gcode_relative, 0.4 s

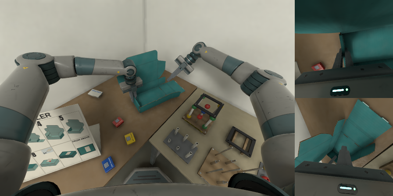R 726 -181 118, -7 61 -79, -63 -64 -44, 0. L 606 75 46, 0 0 -100, 46 -89 0, 9. Base. Head -2 50. Camera 134 -4 625, 64 -2 -77, -4 -100 0

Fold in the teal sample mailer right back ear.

T1 G91 G1 X8.4 Y-0.7 Z-12.6 A-1.4 B-1.2 C-1.6 S0.0
T2 G91 G1 X-1.9 Y51.6 Z-0.1 A-0.1 B0.3 C-7.5 S6.7
